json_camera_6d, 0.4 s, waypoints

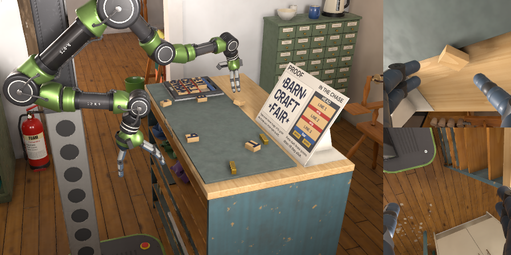R -172 132 1428, 27 83 49, 95 -32 2, 126, tips 0 -75 146, 12 74 147, -12 74 147. L 223 -195 2048, 17 96 20, 22 -23 95, 71, tips 0 45 146, 12 -44 147, -12 -43 146. Base. Camera 876, -1 -89 -47
{"right": {"position": [-0.172, 0.132, 1.428], "rotation": [-0.173, -0.457, 0.872, 0.947, -0.322, 0.019], "gripper": 0.126, "thumb": [0.000, -0.075, 0.146], "index": [0.012, 0.074, 0.147], "middle": [-0.012, 0.074, 0.147]}, "left": {"position": [0.223, -0.195, 2.048], "rotation": [-0.961, 0.118, 0.252, 0.219, -0.235, 0.947], "gripper": 0.071, "thumb": [0.000, 0.045, 0.146], "index": [0.012, -0.044, 0.147], "middle": [-0.012, -0.043, 0.146]}, "base": [0.000, 0.000, 0.000]}

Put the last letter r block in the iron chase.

{"right": {"position": [-0.172, 0.132, 1.429], "rotation": [-0.173, -0.457, 0.873, 0.947, -0.321, 0.019], "gripper": 0.126, "thumb": [0.000, -0.075, 0.146], "index": [0.012, 0.074, 0.147], "middle": [-0.012, 0.074, 0.147]}, "left": {"position": [0.231, -0.177, 2.069], "rotation": [-0.816, -0.022, 0.577, 0.574, -0.137, 0.807], "gripper": 0.071, "thumb": [0.000, 0.045, 0.146], "index": [0.012, -0.044, 0.147], "middle": [-0.012, -0.044, 0.146]}, "base": [0.000, 0.000, 0.000]}
